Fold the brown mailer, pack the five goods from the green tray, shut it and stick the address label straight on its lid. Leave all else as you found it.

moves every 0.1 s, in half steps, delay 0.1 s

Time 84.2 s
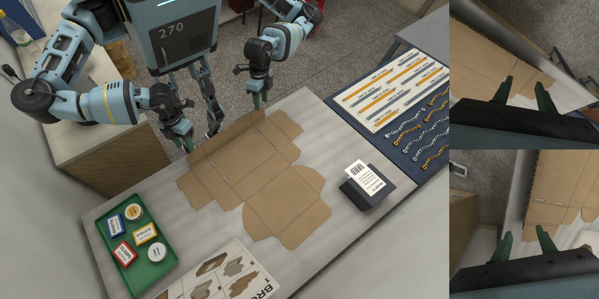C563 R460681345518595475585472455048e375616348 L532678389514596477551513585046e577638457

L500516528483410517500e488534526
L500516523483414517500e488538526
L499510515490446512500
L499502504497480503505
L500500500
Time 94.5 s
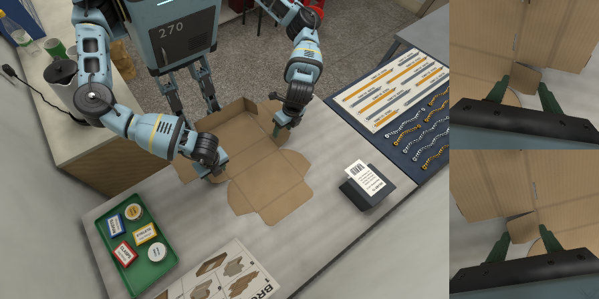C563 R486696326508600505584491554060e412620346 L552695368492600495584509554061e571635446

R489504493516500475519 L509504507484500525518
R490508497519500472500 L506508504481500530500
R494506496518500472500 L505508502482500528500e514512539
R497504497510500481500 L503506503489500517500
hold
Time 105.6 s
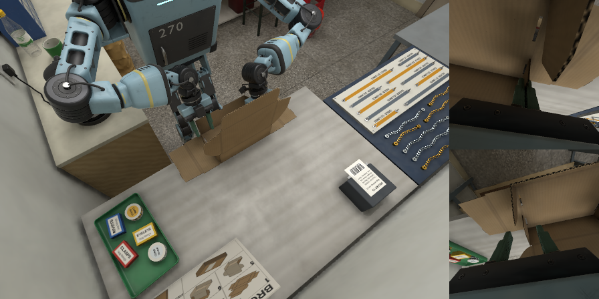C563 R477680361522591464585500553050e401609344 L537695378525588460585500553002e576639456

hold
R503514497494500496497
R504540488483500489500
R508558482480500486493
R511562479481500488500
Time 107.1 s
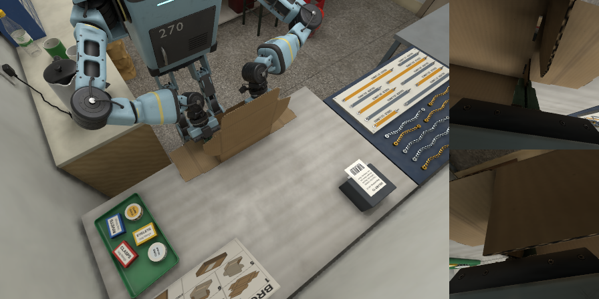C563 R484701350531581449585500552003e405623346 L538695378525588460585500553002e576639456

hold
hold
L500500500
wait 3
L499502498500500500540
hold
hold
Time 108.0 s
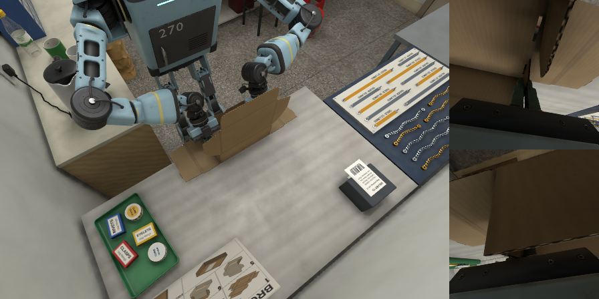C563 R484700350531580449585500552002e405623346 L537695378525588459585500552012e576639456

hold
hold
hold
L495498510506500504503
L482500538519500512500
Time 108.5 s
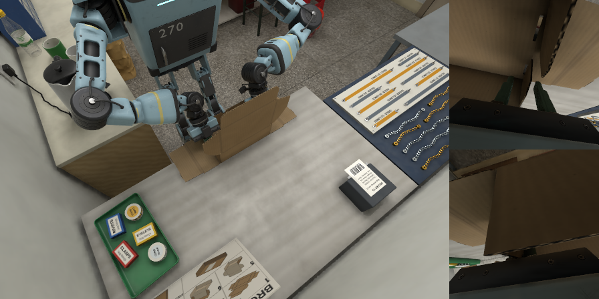C563 R484700350532580449585500552002e405623346 L537695378525588460585500552042e576639456

L469500556532500518500
L461498550541500524500
L450496533541500525495
L436498506536500523500e470500447
L428500488527500516500e458504437
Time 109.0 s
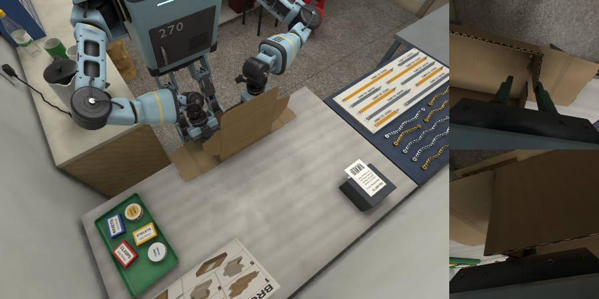C563 R484700350532580449585500552002e405623346 L527695389506599490585500553040e575638454

L423500488519500510500e456510444
L425498498511500507500
L436498511506500504500
L450498516
L474500510
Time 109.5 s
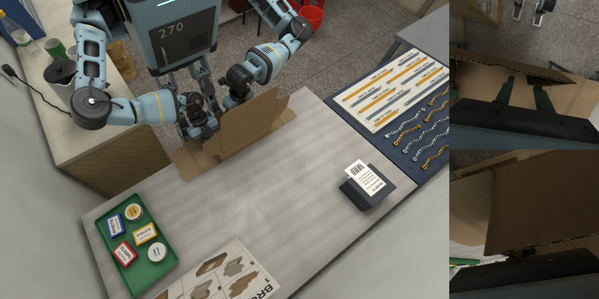C563 R484700350532580449585500552002e405623346 L508694389498600503585500552040e565641441

R496514501498500501500 L498488501
L519462493495500498500
L539444496487500494497
L565446510483500494500
L588460525480502499491
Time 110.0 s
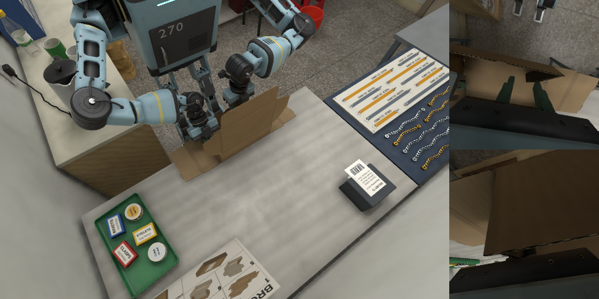C563 R484700350532580449585500553002e405623346 L512685390501600496585501552037e567638442

L598486541478502504500e575476613
L600504551477502506493e571478636
L599510555479504508500e559476649
L593514557480504509493e542470655
L587524564479504512500e525462657
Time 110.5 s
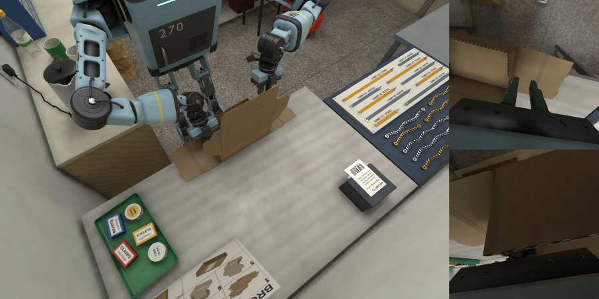C563 R485700350532580449585500553002e405623346 L536683401497597478586513549023e585631473

L579536569481504513494e512456649
L569546573482504515500e498452633
L561546569485504516500
L547542559488506515500
L532532541491504512500
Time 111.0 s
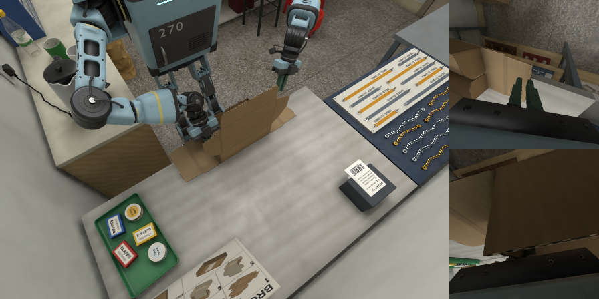C563 R485700350532580449585500553002e405623346 L558694422482590460585534541010e587619511

L516516520
L504504505498500501503
hold
L499502498500500500494
hold
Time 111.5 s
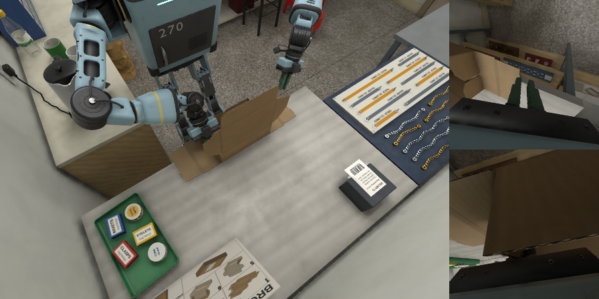C563 R484700350532580449585500553002e405623346 L561697426479588457584539538013e586615518

hold
hold
L499526492500500506500
L495552487498502513500
L489558483499502515500
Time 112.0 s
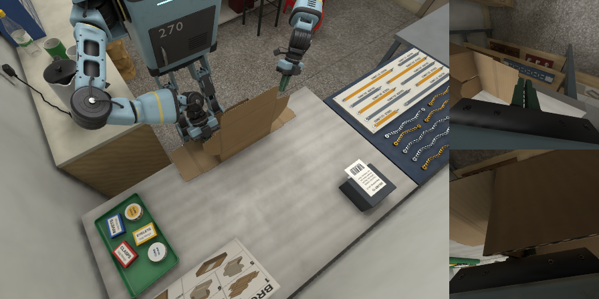C563 R484700350532580449585500553002e405623346 L561699425477588458583541538004e586617517

L482546481499502515504
L468522476500502511500
L461496469502500506507
L460462468505502507500
L464434466505502509514
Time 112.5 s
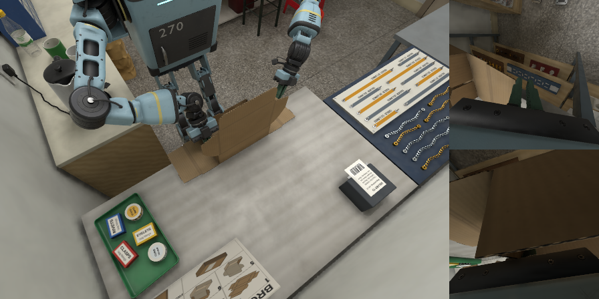C563 R483701349530580448586501552003e404623346 L555708421467585459578549539010e586625510

L468424465508502510500
L476426468510502509519e509488473
L479426467507502512500e509488473
L472432465505500515522e506496470
L458446460502500518500e504508464
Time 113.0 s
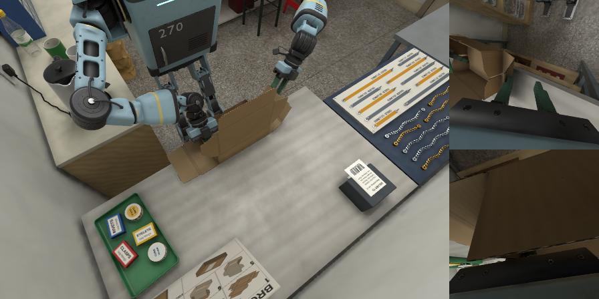C563 R483701349530580448586501551003e405623346 L549690413459584465574553541043e588622505

L446460456499500522508e502516459
L440476458499502520500e499520458
L448484464498500513500
L468492478499500509500
hold
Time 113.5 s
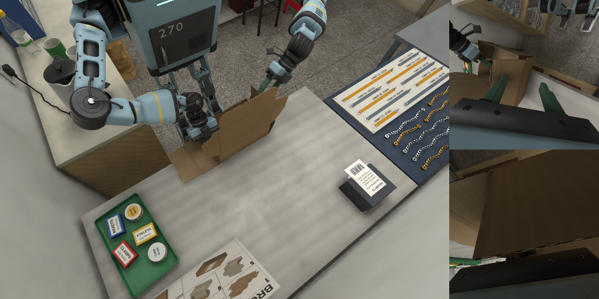C563 R484701350531580449585500552003e405623346 L534679402445576466565565540065e588626494

hold
hold
L481506488498498501500
L459512476
L454518474
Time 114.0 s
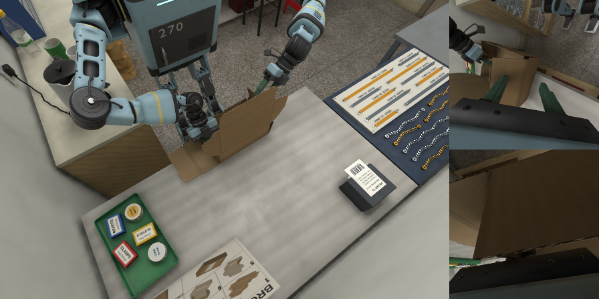C563 R484701350531580449585500552003e405623346 L531680400444575465563566540065e588627492

L459522475501500497496
L465532481504500492500
L474538486510500486496
L483534494516502479500
L494524500520502473496
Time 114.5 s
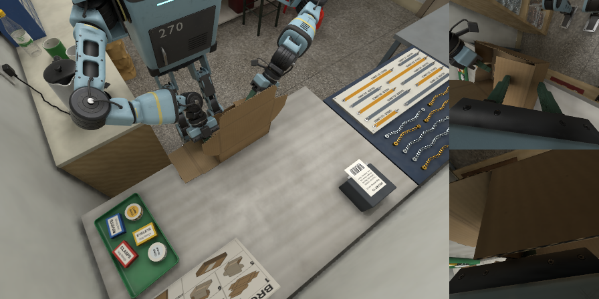C563 R484700350532580449585500553003e404623346 L522686395449579467567561542057e585633481

L499516503522500473500
L501512502522500473496
L503512503524502472500e487488436
L503514503525502474500
L501516504525502476500
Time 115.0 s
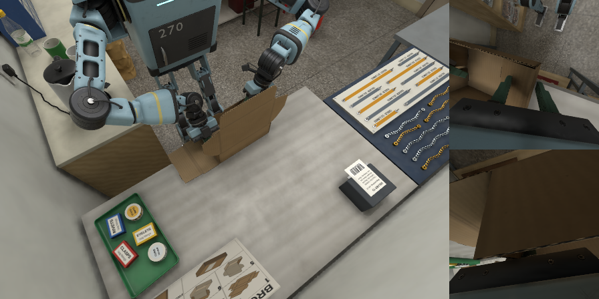C563 R484701350532580449585500553003e404623346 L521691395472595487580530552049e583633466

L504520505525502476500
L505528507528504477500
L505536507527504481496
L504542505520502491500
L503542503512500498488
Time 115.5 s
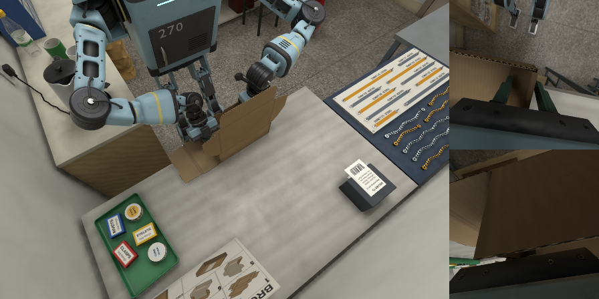C563 R484701350532580449585500553003e404623346 L522698397491599511585502553045e576633451

L503526503
L505508502502500499487
L510500503
L513496506502500499490
L513494506502500499490
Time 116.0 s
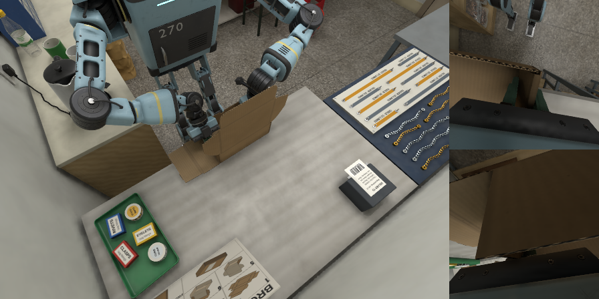C563 R484701350532580449585500553002e405623346 L522701397490599514585501553024e574635450

R498512501 L511494507501500497490
L508494505501500497492
L504496501499502498495
L502498499500502500495
hold
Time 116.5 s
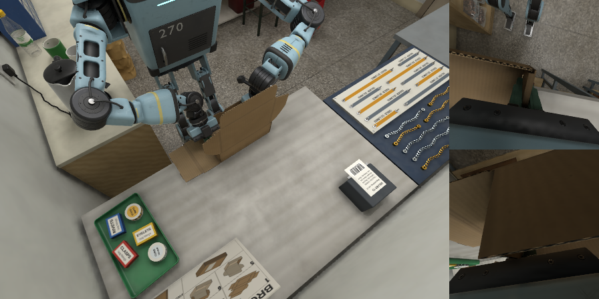C563 R484701350532580449585499553002e405624346 L524700399491599515584499554009e575634451

L500498500
hold
L500498500501500502504
L497500503510500509500
L496500506521502516508
L493502509528502519500
L493502509528500518490e484504480
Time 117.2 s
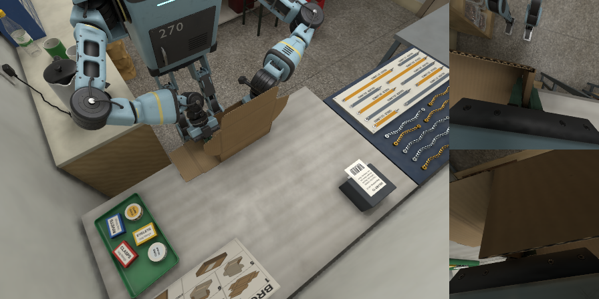C563 R484701350531581450585500553002e405623346 L524700399487597521584500554010e575635450

L494506507522502513500e485504482
L494514507519502512500e486510486
L495520504
L495526504
L496528501
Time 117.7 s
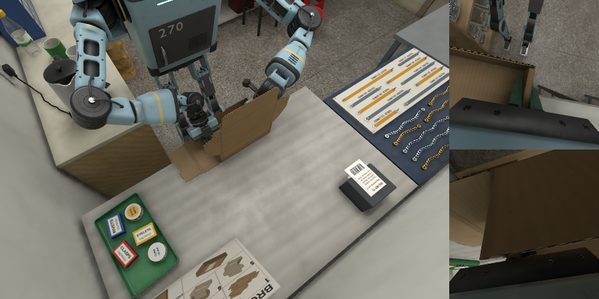C563 R484701350531581450585500553002e405623346 L523700400478591535584500554009e572635447

L496528501506500504514
L496528501506500504500
L497524503506502504497
hold
hold
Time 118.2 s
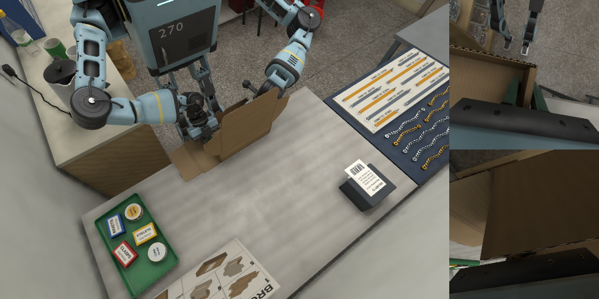C563 R484701350531581450585500553002e405623346 L523702400478591534584500554019e572636447

L495516504510500505500
hold
hold
R501502497500500500500
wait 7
R501502497500500500540 L496510506
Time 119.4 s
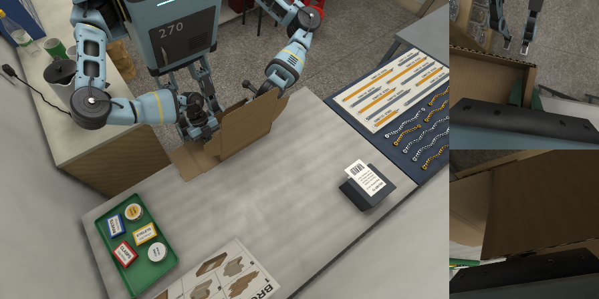C563 R484701350531581450585500553002e405623346 L523702400478591535584500554011e572636447

R500498500503500501540 L496506506509500507489
R494488507514500510538
R487476516528500519525
R482474526539500524500 L498508505
R479482535543500525496e502462495
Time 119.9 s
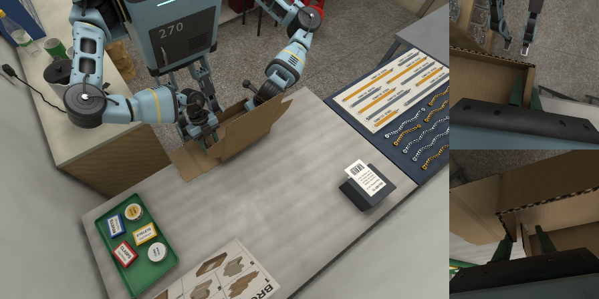C563 R482697353523590463585501553046e404619345 L523701400477591535584500554009e572636447

R491490544541500525500
R508494550539498524495
R528498554533498520500
R541498553524500514500
R541500555514500510500
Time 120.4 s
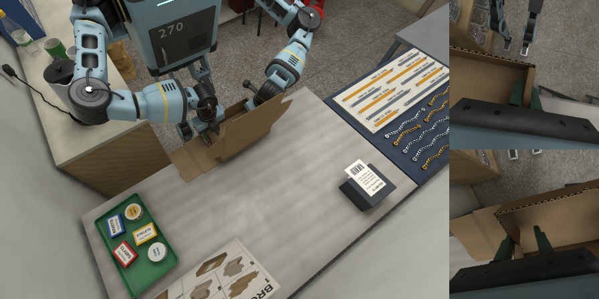C563 R484695366503600496584500554040e411614345 L523701400477591535584500554009e572636447

R535500560508500505500e554506512 L498508505508500504500
R519500559506500504500e539504509
R507500553e524504506
R501500532
R501496508
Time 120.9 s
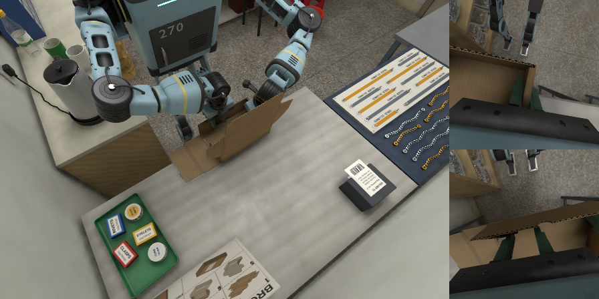C563 R490694380498600502584500554040e423616348 L523701400478591535585500553009e572636447

R497474486497500497500
R488446468493502492497
R467442450490500489500
R442454440488498485491
R423478435491498480500e373478485
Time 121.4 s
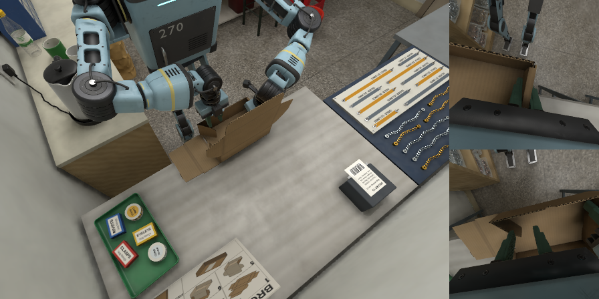C563 R486685375504600497584499554037e416611346 L523701400478591535585500553009e572636447

R413502436496498478493e354492498
R409512437498498477500e347504513
R410516439498498477493e348506528
R408524446500496477500e352510543
R407532455502496476494e361510557
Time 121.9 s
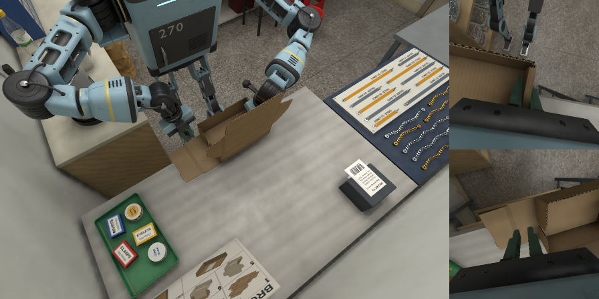C563 R460684356527596492581482556016e377609347 L523701400478591535584500554009e572636447

R404544465504494477500e377510566
R409548474507494478500
R420546480508496482500
R436538487505496485500
R463522492
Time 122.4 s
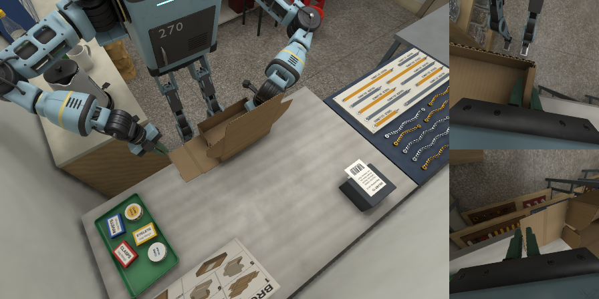C563 R436696348546589499573463558010e346611363 L523701400478591535584500554009e572636447

R489506498501500497503
R502500499502500499503
R502500499501500502495
hold
R502500499500500500500
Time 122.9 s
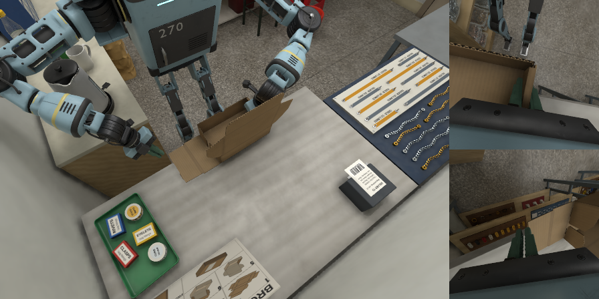C563 R433697347548588500571461558006e343611366 L523701400478591535584500554009e572636447

hold
R500502500
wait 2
R505526496507498495500
R512550491512494493500
R517556494512494493500
R524548502512496493500
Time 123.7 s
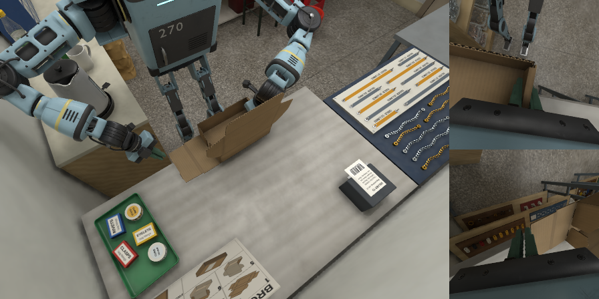C563 R434701347550587504570457558006e346613364 L523701400478591535584500554009e572636447

R535526515511498496500e534516477
R542496523508500499507e530500478
R536460517507500502500
R538432516510498503514
R538424512510498505500
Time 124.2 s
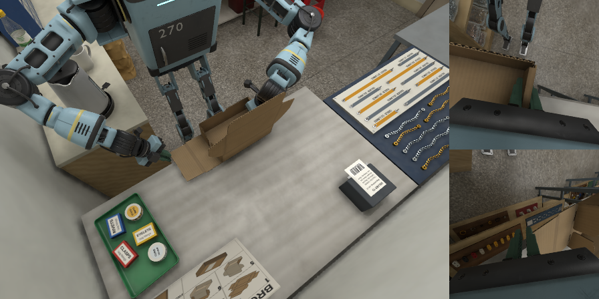C563 R441706349552585514568450554010e352615359 L525701401478591535584499554009e573635448

R534428505510498505519
R536428506513498502500
R546434511516498498522
R562448524521498494500e536490476
R571466536523500492509 L493508505
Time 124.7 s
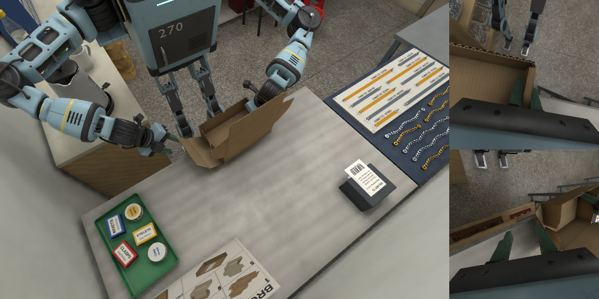C563 R450685351550583524568445549056e354610357 L524701400476591535582500557009e572636447

R567476537516500492500
R557484534512500491500
R534492522
hold
R502500499
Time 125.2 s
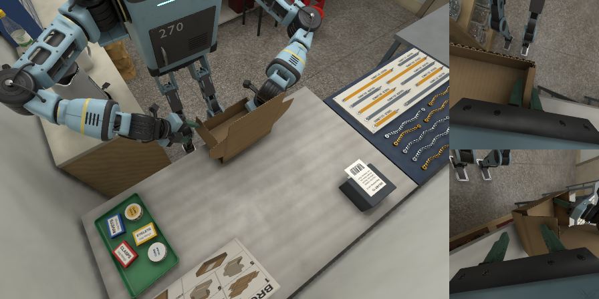C563 R466679360555576535563435541065e364611352 L524701400477591535583500555009e572636447

hold
R504502501
R521506511502500499500
R538512522501500497503e535504485
R544524527500500500503e546504481
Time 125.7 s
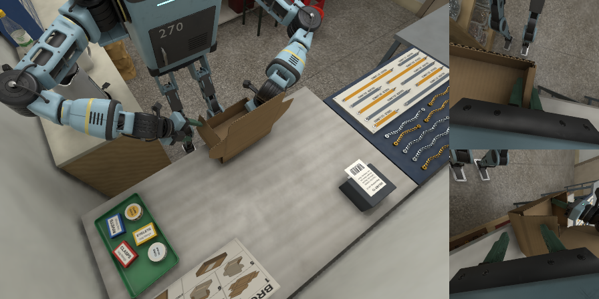C563 R469680362556575536563434541065e366612351 L524701400477591535583500555009e572636447

R541530525498500505491
R528536519493500515500
R514538510486500524490
R504532505484500531500
R498520501483500534495
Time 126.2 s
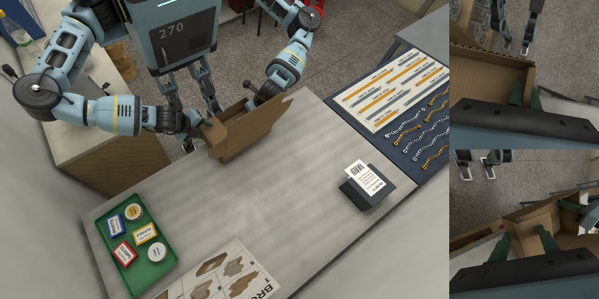C563 R477688368546584530571445545055e381611346 L524701400477591535583500555009e572636447

R496512499483500536500
R496512501483498536500e576466493
R496516501486498537500
R494520500488498538500
R492530501490496538500
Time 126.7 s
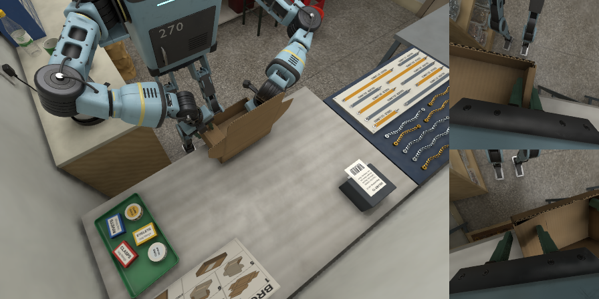C563 R476691368518597518582475551050e400602343 L524701400478591535584500555009e572636447

R492536501493496534495
R494542500499498526500
R495542498504498516488
R497528497
R497510497501500502487
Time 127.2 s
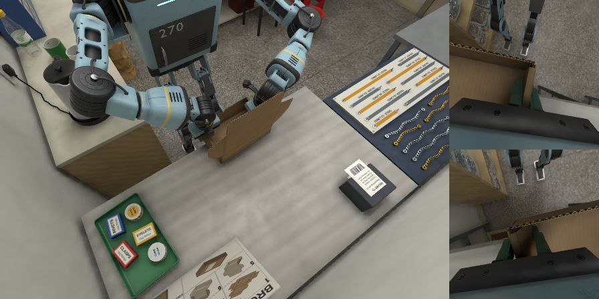C563 R475701368492599514584499554034e415606345 L524701400477591535584500555009e572636447

R494498496
R489494493501500502490
R488492491501500502490e493488498
R490492491499502503491
R493494494499502503493
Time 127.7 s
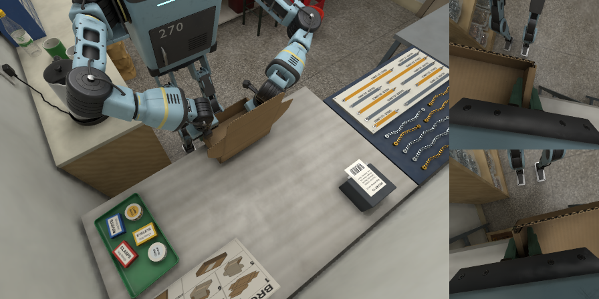C563 R473700367491598515584499554011e414606345 L523701400477591535584501555009e572636447

R499496496498502501495
R501496496499502498495
hold
R501498496
hold
R501498496504502499504
R497500499512502504500
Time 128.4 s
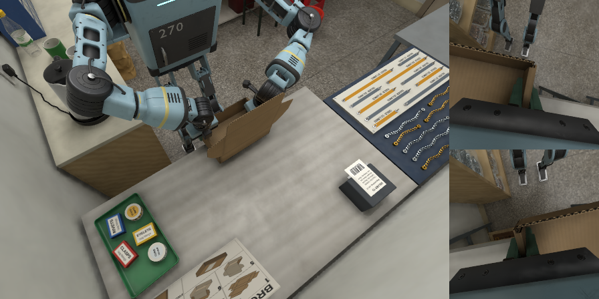C563 R472700367490598514584501554009e414605345 L523701400476591535584501554009e572636447

R495502504521502511508
R495504508530502517500
R496504506530502517490
R497508503524502513500
R496514501519504510500
